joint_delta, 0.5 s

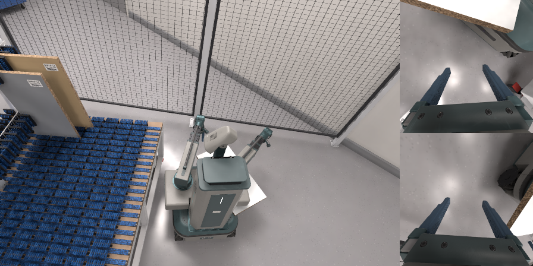R joints 45 42 61 8 -103 -73, 390 -467 265, -6 26 -96, -47 84 26, 80. L joints -19 61 61 7 -107 61, 469 -1 270, -32 -2 -95, -63 75 20, 80. Torso joints 6. Camera -801 306 2076, 60 -14 -79, -10 -99 10

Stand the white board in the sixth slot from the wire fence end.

R378506505525415657500 L512481481456503669500
